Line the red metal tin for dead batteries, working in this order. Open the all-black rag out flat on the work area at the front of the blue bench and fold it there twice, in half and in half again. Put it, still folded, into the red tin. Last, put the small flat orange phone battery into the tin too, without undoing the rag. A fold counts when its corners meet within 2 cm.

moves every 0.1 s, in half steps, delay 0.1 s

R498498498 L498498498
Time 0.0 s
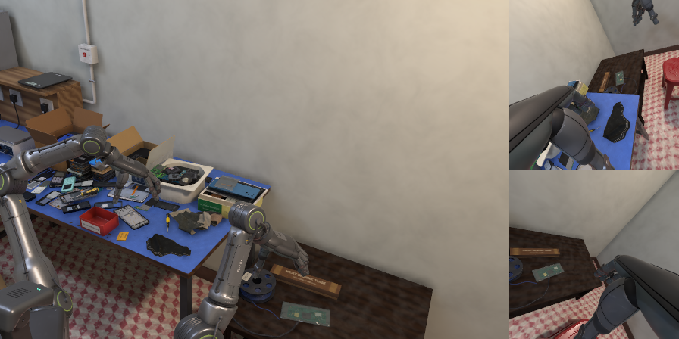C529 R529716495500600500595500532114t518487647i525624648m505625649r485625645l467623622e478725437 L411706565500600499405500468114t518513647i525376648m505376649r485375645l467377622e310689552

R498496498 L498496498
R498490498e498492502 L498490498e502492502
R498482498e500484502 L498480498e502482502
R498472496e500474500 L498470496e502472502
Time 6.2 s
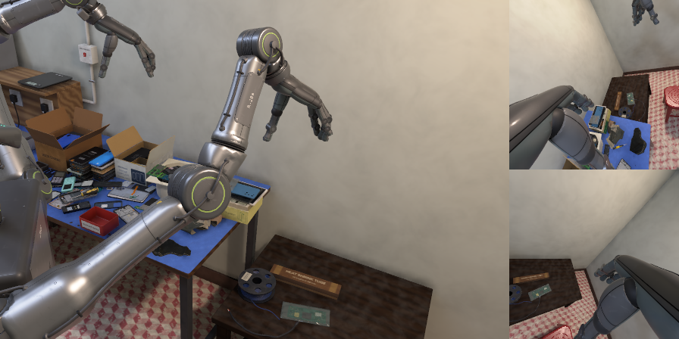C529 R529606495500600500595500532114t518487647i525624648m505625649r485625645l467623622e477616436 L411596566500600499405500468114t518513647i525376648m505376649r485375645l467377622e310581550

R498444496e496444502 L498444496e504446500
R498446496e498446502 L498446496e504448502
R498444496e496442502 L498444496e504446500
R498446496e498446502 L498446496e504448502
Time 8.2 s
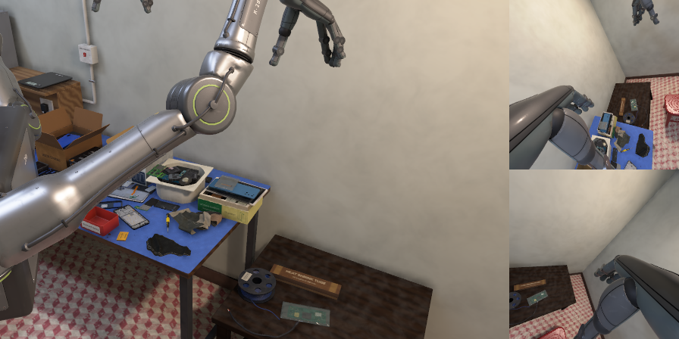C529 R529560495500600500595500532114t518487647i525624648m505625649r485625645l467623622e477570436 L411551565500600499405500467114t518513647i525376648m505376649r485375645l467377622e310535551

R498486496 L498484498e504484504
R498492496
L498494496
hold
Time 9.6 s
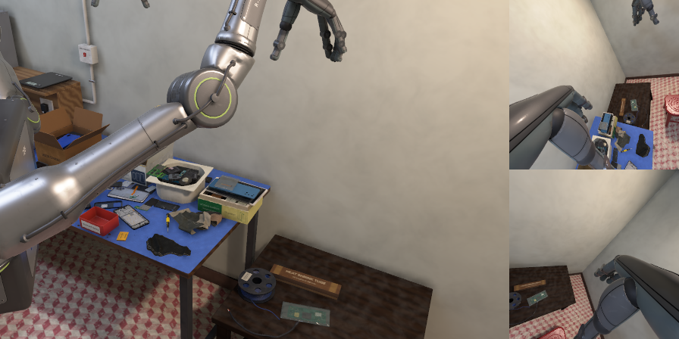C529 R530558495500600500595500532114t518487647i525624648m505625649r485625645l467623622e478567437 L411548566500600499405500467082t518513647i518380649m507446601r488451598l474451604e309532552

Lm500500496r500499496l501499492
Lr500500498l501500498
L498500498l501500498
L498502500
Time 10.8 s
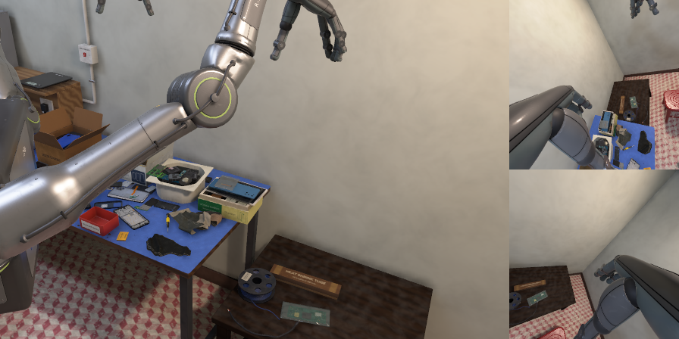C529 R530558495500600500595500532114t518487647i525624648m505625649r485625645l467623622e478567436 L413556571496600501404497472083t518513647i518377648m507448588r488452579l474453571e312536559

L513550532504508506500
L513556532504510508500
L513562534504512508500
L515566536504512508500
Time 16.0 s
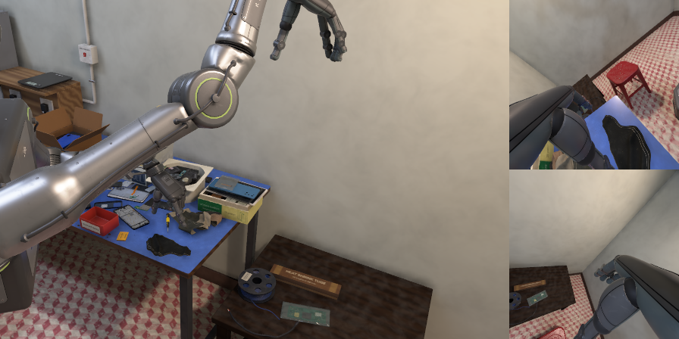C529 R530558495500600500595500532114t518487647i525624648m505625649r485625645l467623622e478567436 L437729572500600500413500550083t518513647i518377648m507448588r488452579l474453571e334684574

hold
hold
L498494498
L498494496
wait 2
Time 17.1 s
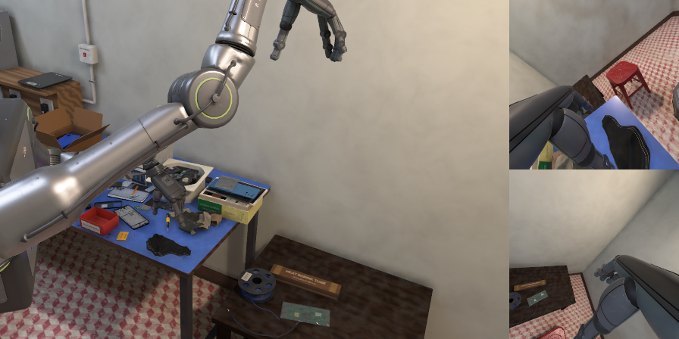C529 R530558495500600500595500532114t518487647i525624648m505625649r485625645l467623622e478567436 L437730572500600500413500550073t518507648i518383650m507448588r488452579l474453571e334684573

L500524496t500489500i500503498
L500524496t500489500
L498522496t500489500i500503499
L498522496t500489500i500507500
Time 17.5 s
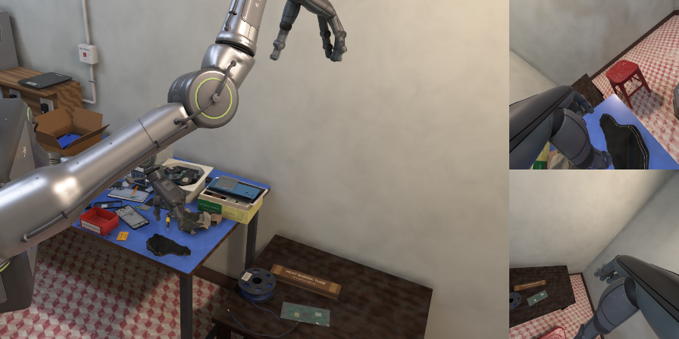C529 R530558495500600500595500532114t518487647i525624648m505625649r485625645l467623622e478567436 L437735571500600500413500549055t518493648i518392649m507448588r488452579l474453571e334687570

L498522498500498500500t500490500i500510500
L498522498t500491500i500511500
L498522496t500493500i500511500
L500524496t500499500i500511500
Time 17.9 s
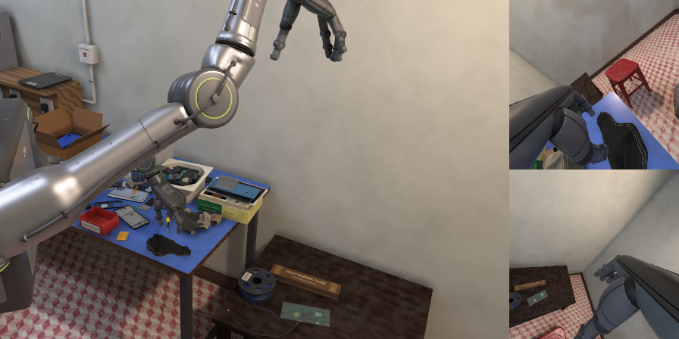C529 R530558495500600500595500532114t518487647i525624648m505625649r485625645l467623622e478567436 L437739571500600500413500549038t518480648i518402649m507448588r488452579l474453571e335689568

L500524496t500498500i500505500
L500524498t500501500i500501500
L498522496t500494499i500505499m500500499r500500499l500500499
L498522496t500499500i500502500m500500501r500499500
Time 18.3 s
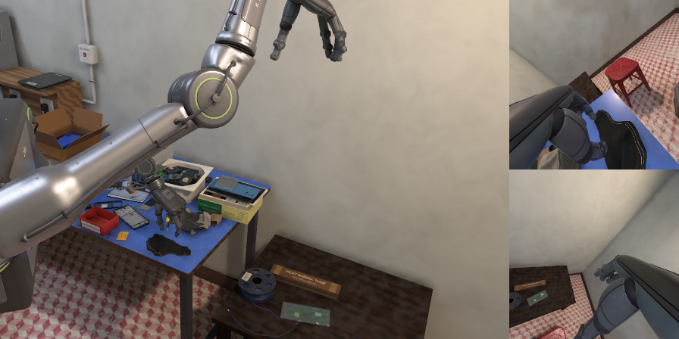C529 R530558495500600500595500532114t518487647i525624648m505625649r485625645l467623622e478567436 L437744571500600500413500549030t518477648i518410649m507448588r488452579l474453571e335692566

L498522496500498498500t500496499i500504499m501500500r500500499
L498520496t499502500i499499500m500500501r500500501l501500500
L498514498t500502500
hold
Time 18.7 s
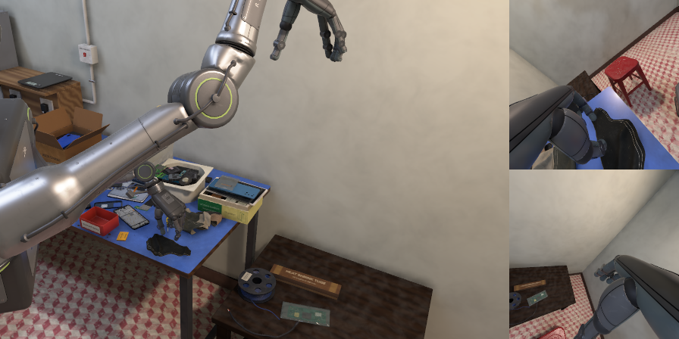C529 R530558495500600500595500532114t518487647i525624648m505625649r485625645l467623622e478567436 L437748571500600500412500548025t518474648i518414649m508448588r488452578l474453570e335694563

Lt500501500
hold
hold
L498512496
L494524494502500502500
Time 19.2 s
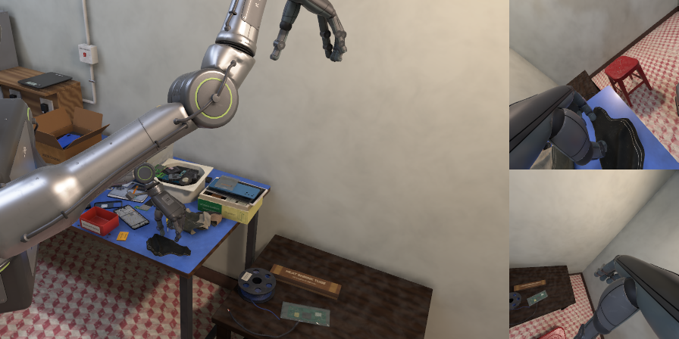C529 R530558495500600500595500532114t518487647i525624648m505625649r485625645l467623622e478567436 L437749571500600500412501548028t518476648i518412649m507448589r488452579l475453571e335694563

L494532496
L496528498
L498524498
L500520496
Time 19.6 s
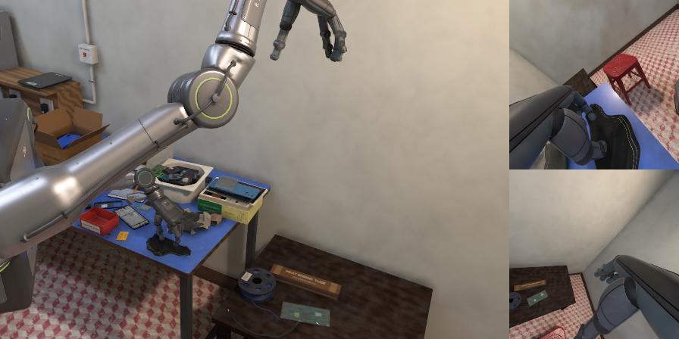C529 R530558495500600500595500532114t518487647i525624648m505625649r485625645l467623622e478567436 L436754571499600500412499548028t518476648i518412649m507448589r488452579l475453571e336696560

L500514498
hold
hold
hold
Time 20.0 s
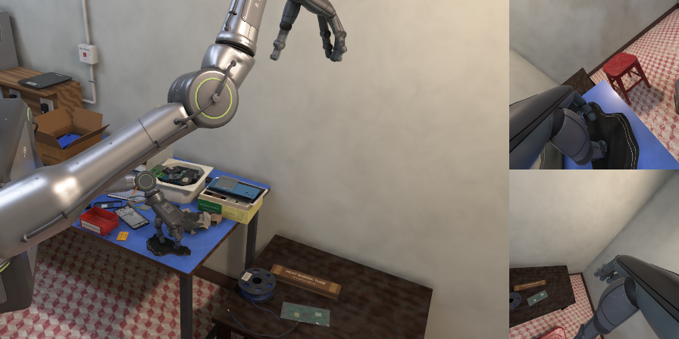C529 R530558495500600500595500532114t518487647i525624648m505625649r485625645l467623622e478567437 L437757571499600500412499548028t518476648i518412649m507448589r488452579l475453571e337698559

hold
L498500498
hold
L498502498
L498502498
L498502498
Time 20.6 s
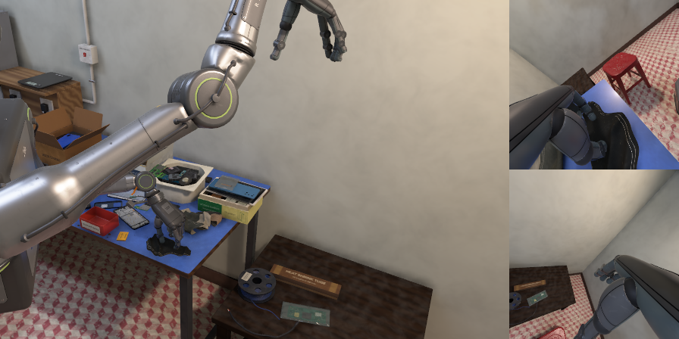C529 R530558495500600500595500532114t518487647i525624648m505625649r485625645l467623622e478567437 L437758571499600500412499548028t518476648i518412649m507448589r488452579l475453571e337698559

hold
hold
hold
L498500498
L498502498
hold
Li500500501
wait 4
Lt500497500i500505500
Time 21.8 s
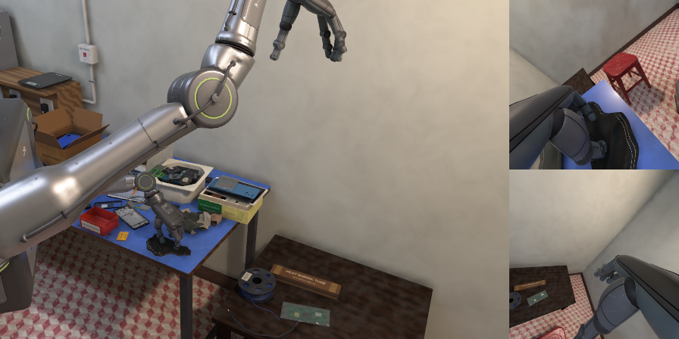C529 R529558495500600500595500532114t518487647i525624648m505625649r485625645l467623622e478567437 L437758571500600500412500548028t518476648i518413650m507448589r488452579l475453571e337698558

Lt500496501i500506500
L498502498t500496500i500507499
Lt500496500i500508499
Lt500495500
Li500505500
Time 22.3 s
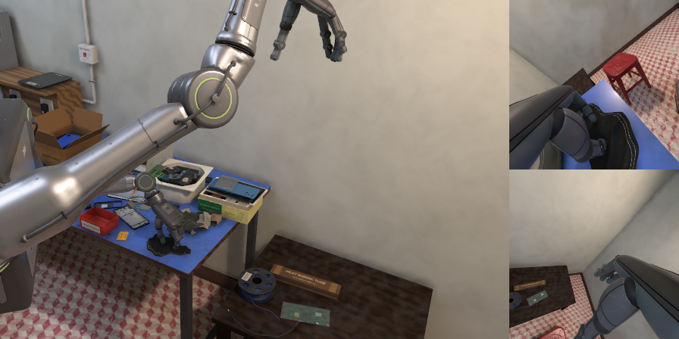C529 R530558495500600500595500532114t518487647i525624648m505625649r485625645l467623622e478567437 L437758570500600500412500548022t518473648i518418649m507448589r488452579l475453571e337698558

Lt500495500i500505500
Lt500494500i500505500
Lt500494500i500506500
Lt500495500i501506500
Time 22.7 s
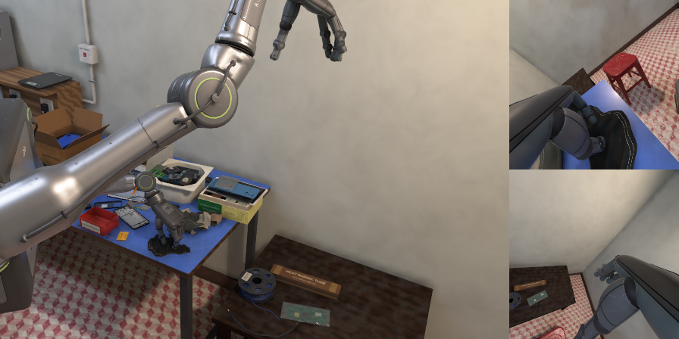C529 R529558495500600500595500532114t518487647i525624648m505625649r485625645l467623622e478567437 L437758570500600500412500548015t518467648i518421650m507448589r488452579l475453571e337698558

Lt500495500i501507500
Lt500495499i501508499
Lt500494499i501508499
Lt500495500i501508500
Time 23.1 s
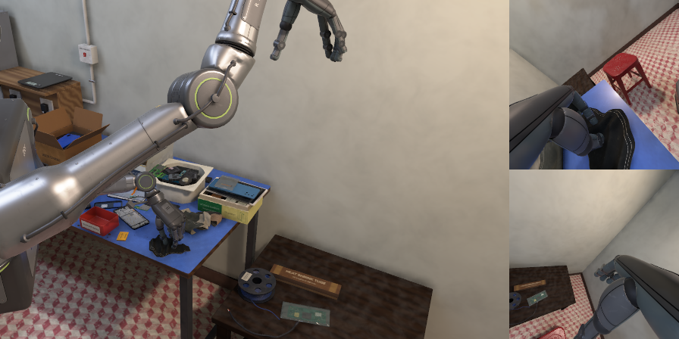C529 R530558495500600500595500532114t518487647i525624648m505625649r485625645l467623622e478567437 L437758570500600500412500548006t518461648i518427650m507448589r488452579l475453571e337698558

Li501506500
Lt500497500i501507499
Lt500495500i501509499
L496502498t500495500
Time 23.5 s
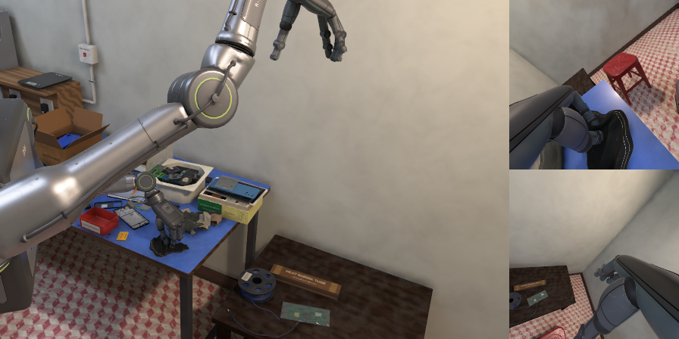C529 R529558495500600500595500532114t518487647i525624648m505625649r485625645l467623622e478567437 L437758570500600500412500548000t518457648i519433650m507448589r488452579l475453571e337698558

Lt500495500i501506499
Lt500494499i501506498
Lt500496499i500503499
L498504498t501487495i502514495m500500498r500500498l500500499
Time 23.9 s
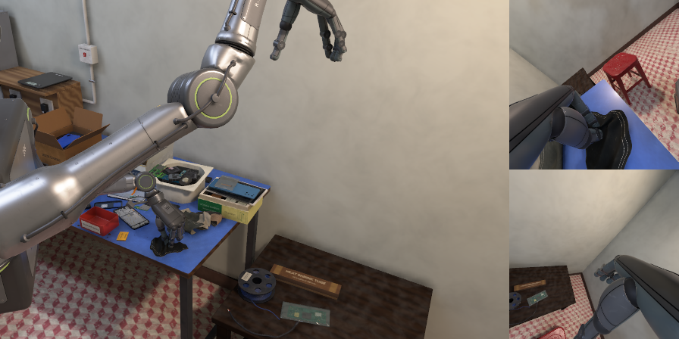C529 R529558495500600500595500532114t518487647i525624648m505625649r485625645l467623622e478567437 L437758570500600500412500548000t518454649i519436650m507448589r488452579l475453571e337698558

Lt502476490i504525490m500500496r500500496l500500497
L498502498t503468486i506533485
Lm500500496r500500496l501499497
Lt503468486m500500496r500500497l501499497
Lr500500497l501499497
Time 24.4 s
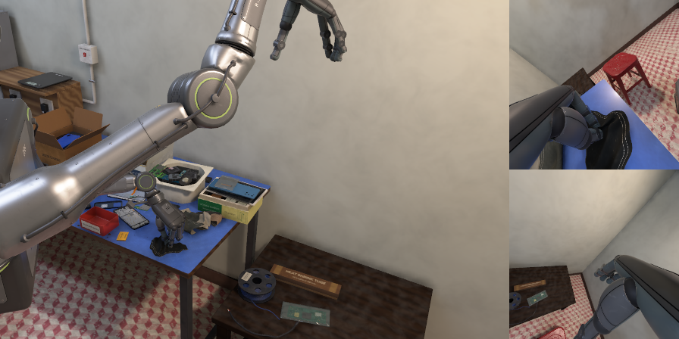C529 R530558495500600500595500532114t518487647i525624648m505625649r485625645l467623622e478567437 L437758570500600500412500548000t518454649i520438650m507448584r488452575l475453568e337698558

Lm500500496r500499497l500500497
Lm500500496r500499497l500500497
Lr500499497
Lm500500497r500499497l500499497
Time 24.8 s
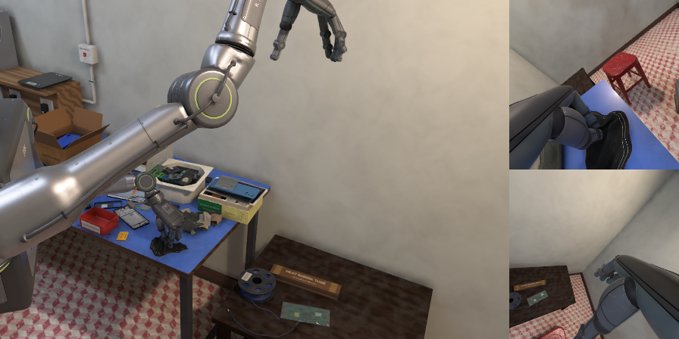C529 R530558495500600500595500532114t518487647i525624648m505625649r485625645l467623622e478567437 L437758570500600500412499548000t518454649i520438650m507448579r488452571l475452564e337698558

Lm500499497
L498494498r499499498
L498480498m500499498r499498499l500499499
L498462500
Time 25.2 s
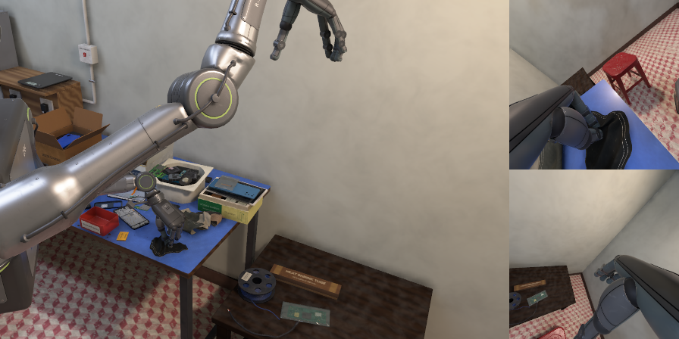C529 R530558495500600500595500532114t518487647i525624648m505625649r485625645l467623622e478567437 L437758570499600500412499548000t518454649i520438650m507447576r488451568l474451561e337698558

L498446500500502498500r500498499
L498438498
L498438496498502498500
L500442494496500496500
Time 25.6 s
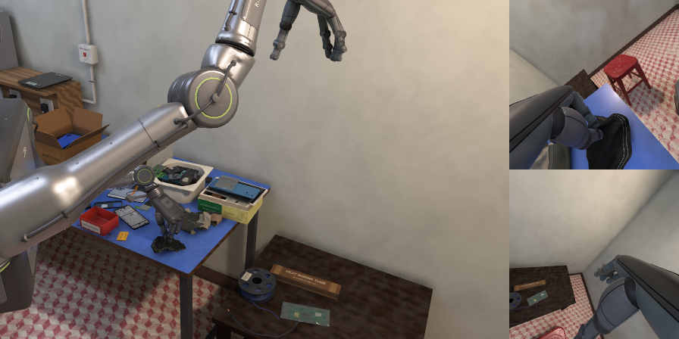C529 R529558495500600500595500532114t518487647i525624648m505625649r485625645l467623622e478567437 L437749571500600500413500549000t518454649i520438650m507447575r488449567l474450560e335694563

L502448492490500486500
L504452490485500474500
L506456488481500468500
L506460488483500468500
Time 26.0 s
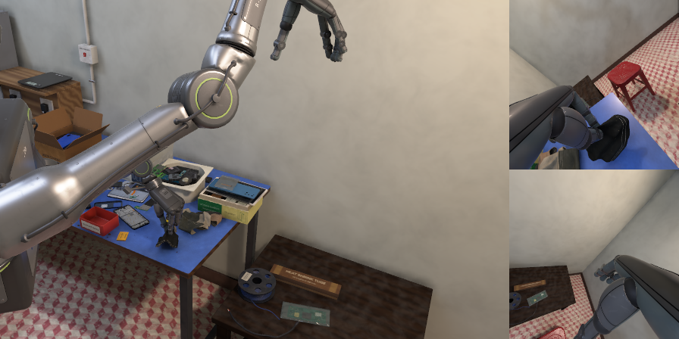C529 R530558495500600500595500532114t518487647i525624648m505625649r485625645l467623622e478567436 L437741569507600496413508549000t518454649i520438650m507447575r488449567l474450560e331690566

L504472492487500476500
L502484494
hold
hold
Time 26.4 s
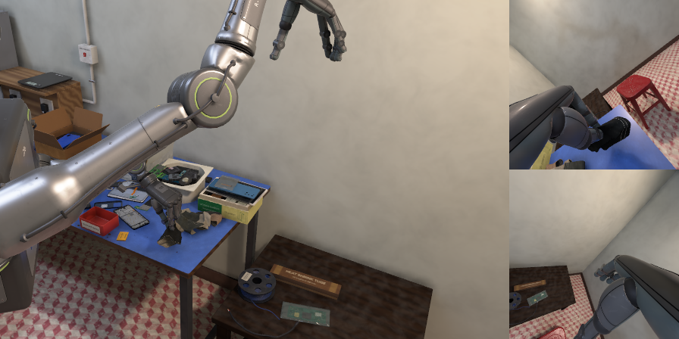C529 R529558495500600500595500532114t518487647i525624648m505625649r485625645l467623622e478567436 L439736568522597487416526547000t518454649i520438650m507447575r488449567l474450560e326687568

L500498498
hold
hold
hold
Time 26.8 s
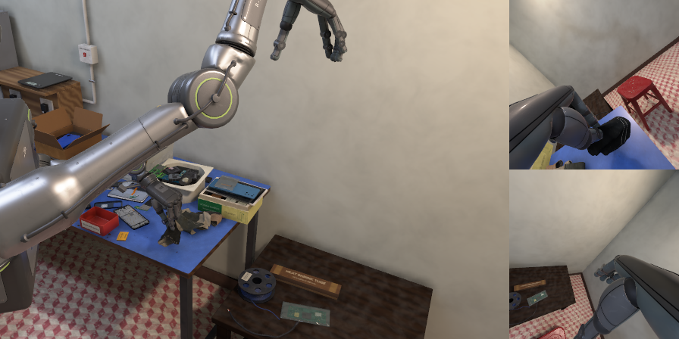C529 R530558495500600500595500532114t518487647i525624648m505625649r485625645l467623622e478567436 L439736568523597487416526547000t518454649i520438650m507447575r488449567l474450560e326687568

hold
hold
hold
hold
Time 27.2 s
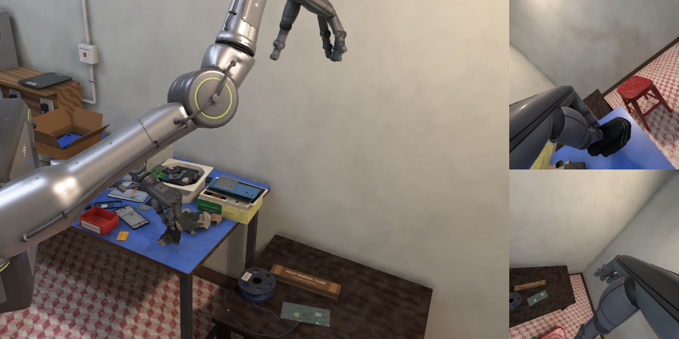C529 R530558495500600500595500532114t518487647i525624648m505625649r485625645l467623622e478567436 L439736568523597487416526547000t518454649i520438650m507447575r488449567l474450560e326687568

hold
hold
hold
hold
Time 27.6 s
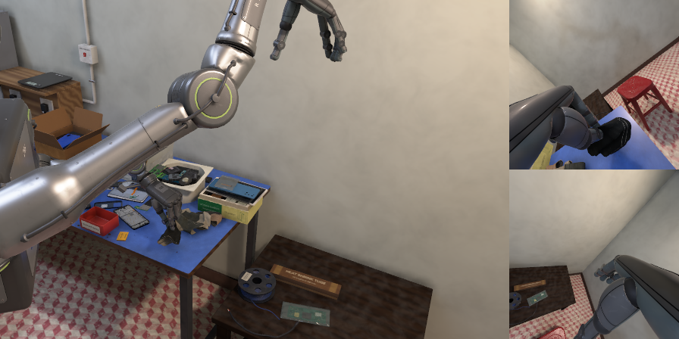C529 R530558495500600500595500532114t518487647i525624648m505625649r485625645l467623622e478567436 L439736568523597487416526547000t518454649i520438650m507447575r488449567l474450560e326687568

hold
hold
hold
hold
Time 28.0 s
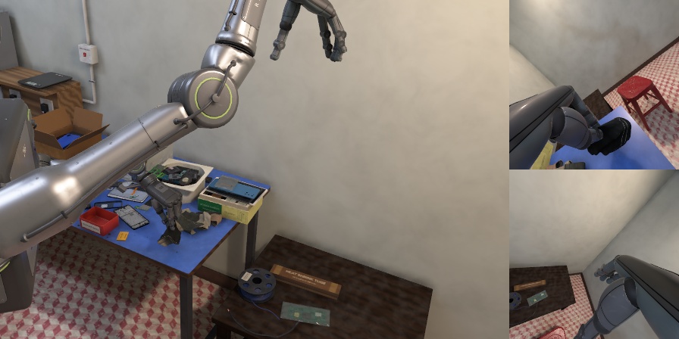C529 R530558495500600500595500532114t518487647i525624648m505625649r485625645l467623622e478567436 L439736568523597487416526547000t518454649i520438650m507447575r488449567l474450560e326687568

hold
hold
hold
hold
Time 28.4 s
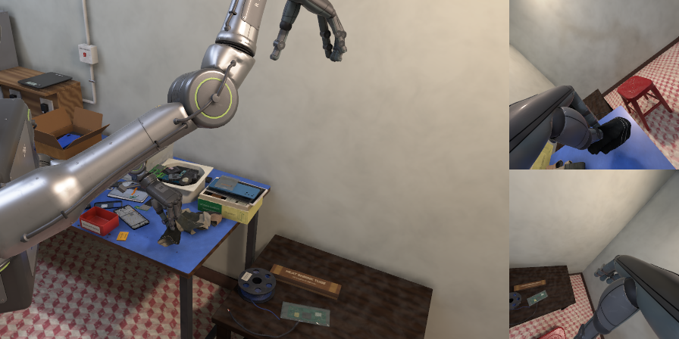C529 R530558495500600500595500532114t518487647i525624648m505625649r485625645l467623622e478567436 L439736568523597487416526547000t518454649i520438650m507447575r488449567l474450560e326687568

hold
hold
hold
hold
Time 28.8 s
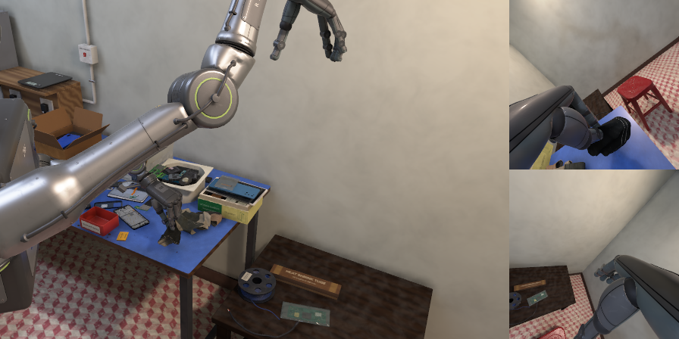C529 R530558495500600500595500532114t518487647i525624648m505625649r485625645l467623622e478567436 L439736568523597487416526547000t518454649i520438650m507447575r488449567l474450560e326687568

hold
hold
hold
hold
L498504496492500486500
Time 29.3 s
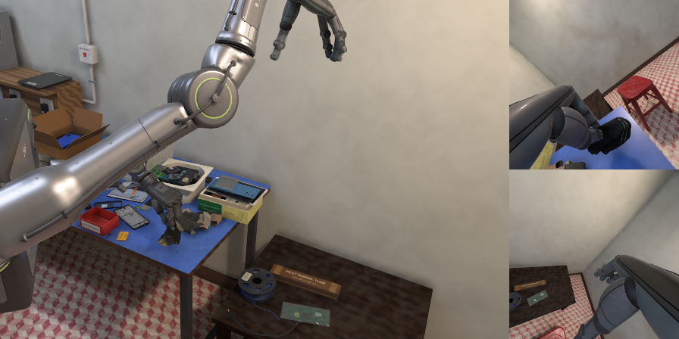C529 R530558495500600500595500532114t518487647i525624648m505625649r485625645l467623622e478567436 L439736568523597487416526547000t518454649i520438650m507447575r488449567l474450560e326687568

L498512496487500474500
L494522498481498466500
L492526500481498466500
L486532504485498472500
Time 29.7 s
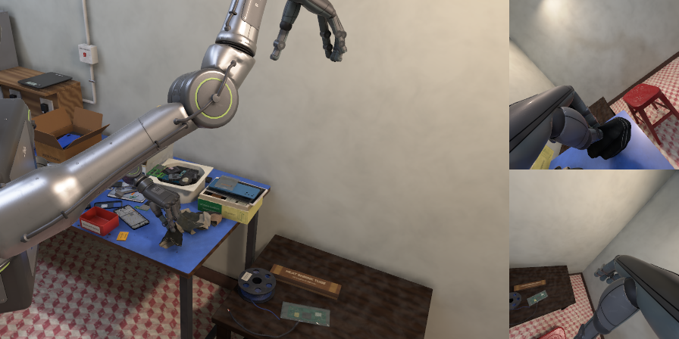C529 R530558495500600500595500532114t518487647i525624648m505625649r485625645l467623622e478567436 L440738567536591479421542544000t518454649i520438650m507447575r488449567l474450560e323688565

L484534506491498480500
L478538507492500486500
L474538509494500490500
L472538511
